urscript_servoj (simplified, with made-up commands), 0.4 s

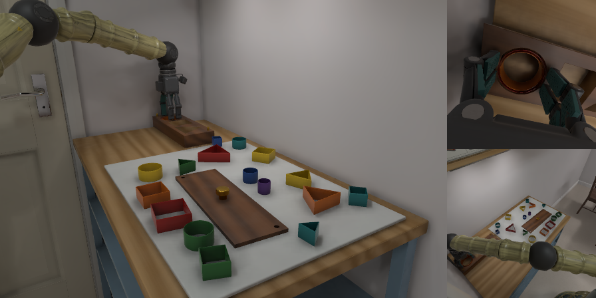R joints 121 -13 -21 51 26 -74 24, 994 -169 61, 0 0 -100, -53 -85 0, 76. Torso joints 456. Base. Camera -43 -1012 358, 82 48 -32, 50 -87 -2
servoj([2.1069, -0.2233, -0.3674, 0.8899, 0.4453, -1.2866, 0.4171])
rq_move(82)
set_torso([0.456])
set_base([0.000, 0.000, 0.0000])

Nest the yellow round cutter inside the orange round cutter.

servoj([2.1632, -0.2340, -0.3843, 0.9544, 0.4640, -1.2909, 0.3849])
set_torso([0.455])
set_base([0.000, 0.000, -0.0002])
